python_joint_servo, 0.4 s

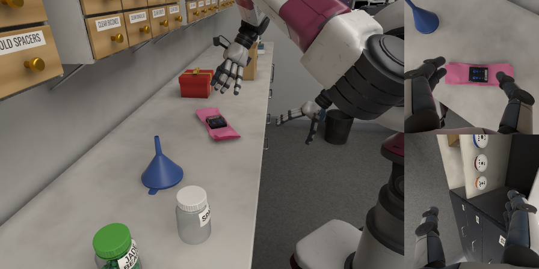R joints 99 44 47 115 -147 -27 62, 517 -139 799, 40 40 -82, 58 58 57, 126, tips 0 -76 145, 23 74 147, 0 74 147, -23 74 147. L joints 129 4 43 82 -70 -85 -140, 594 173 1040, 10 57 -82, 96 -28 -8, 96, tips 0 58 145, 23 -56 146, 0 -56 146, -23 -103 129. Torso joints 211. Camera -140 656 1322, 77 -43 -47, -51 -86 -6
right.servo_j([1.723, 0.773, 0.819, 2.012, -2.558, -0.478, 1.083])
right.gripper.move(0.126)
right.move_thumb(0.000, -0.076, 0.145)
right.move_index(0.023, 0.074, 0.147)
right.move_middle(0.000, 0.074, 0.147)
right.move_ring(-0.023, 0.074, 0.147)
left.servo_j([2.255, 0.072, 0.748, 1.433, -1.215, -1.484, -2.444])
left.gripper.move(0.096)
left.move_thumb(0.000, 0.058, 0.145)
left.move_index(0.023, -0.056, 0.146)
left.move_middle(0.000, -0.056, 0.146)
left.move_ring(-0.023, -0.103, 0.129)
torso.move(0.211)

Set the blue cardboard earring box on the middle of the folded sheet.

finish()
